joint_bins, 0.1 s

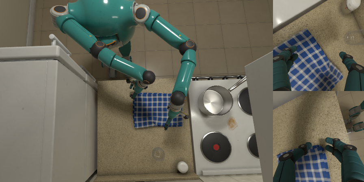R joints 129 -13 -95 26 -77 103 75, 475 155 67, 12 -40 -91, -96 19 -21, 36, tips 0 -27 145, 12 26 147, -12 26 147. L joints 89 72 -56 75 -100 77 -16, 662 388 90, 42 2 -91, 70 -64 31, 113, tips 0 66 146, 12 -65 147, -12 -64 147. Torso joints 443. Camera 684 184 1152, -19 0 -98, 4 100 -1

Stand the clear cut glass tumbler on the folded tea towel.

128 128 128 128 128 128 128 73 128 128 128 128 128 128 128 128 128 129 126 127 129 123 123 121 228 128 128 128 128 128 128 128 128 128 128
